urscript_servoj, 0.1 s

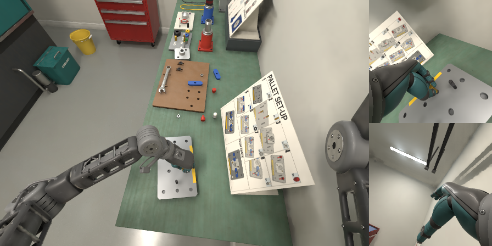R joints 86 12 -16 97 16 -72 24, 605 -151 1692, 90 23 -37, 38 -1 92, 96, tips 15 -12 123, 21 106 124, 4 106 125, -13 107 122. L joints 32 36 -53 115 70 -72 -36, 382 31 962, 0 0 -100, 7 100 0, 4, tips 15 -36 124, 24 -55 126, 7 -55 125, -10 -41 57. Torso joints 450. Base. Head 6 60. Camera 226 7 1597, 49 5 -87, 11 -99 0
servoj([1.4980, 0.2123, -0.2823, 1.6962, 0.2797, -1.2586, 0.4110]) # right
rq_move(0) # right
set_thumb([0.015, -0.012, 0.123]) # right
set_index([0.021, 0.106, 0.124]) # right
set_middle([0.004, 0.106, 0.125]) # right
set_ring([-0.013, 0.107, 0.122]) # right
servoj([0.5628, 0.6274, -0.9208, 2.0051, 1.2165, -1.2627, -0.6298]) # left
rq_move(245) # left
set_thumb([0.015, -0.036, 0.124]) # left
set_index([0.024, -0.055, 0.126]) # left
set_middle([0.007, -0.055, 0.125]) # left
set_ring([-0.010, -0.041, 0.057]) # left
set_torso([0.450])
set_base([0.000, 0.000, 0.0000])
set_head([0.1102, 1.0501])

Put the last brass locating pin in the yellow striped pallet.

servoj([0.5657, 0.6245, -0.9208, 1.9980, 1.2241, -1.2661, -0.6362]) # left
rq_move(255) # left
set_thumb([0.016, -0.043, 0.122]) # left
set_index([0.023, -0.050, 0.125]) # left
set_middle([0.006, -0.052, 0.124]) # left
